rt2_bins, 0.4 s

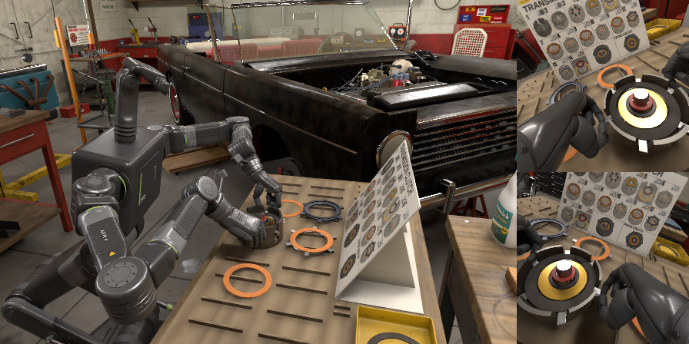R 458 -135 45, 6 33 -94, 98 -19 0, 0, tips 17 39 106, 19 50 107, 6 44 69, -10 41 61, -22 40 55. L 488 24 45, -6 -33 -94, -98 18 0, 0, tips 17 -40 106, 19 -50 107, 7 -44 68, -10 -41 60, -21 -41 55. Base. Camera 589 -1014 642, -11 91 -40, 99 11 -3

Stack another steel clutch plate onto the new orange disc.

0 128 128 128 128 128 128 255 128 128 128 128 128 128 128 128 128 128 128 128 128 128 128 128 127 128 128 128 128 255 128 128 128 128 128 128 128 128 128 128 128 128 128 128 128 128 128 128
